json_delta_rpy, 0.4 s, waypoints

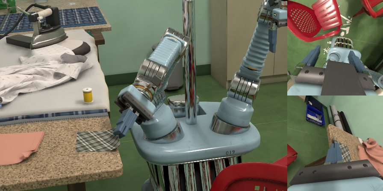R 728 -387 865, 75 -53 -39, -7 -65 76, 2. L 425 203 948, 0 0 -100, 0 -100 0, 94. Camera 1815 -500 1369, -92 15 -35, 18 98 -6

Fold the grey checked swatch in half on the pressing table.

{"right": {"position": {"x": 7.2, "y": -15.4, "z": 10.9}, "rotation": {"roll": 35.8, "pitch": -3.1, "yaw": -6.0}, "grip": 0.00}}
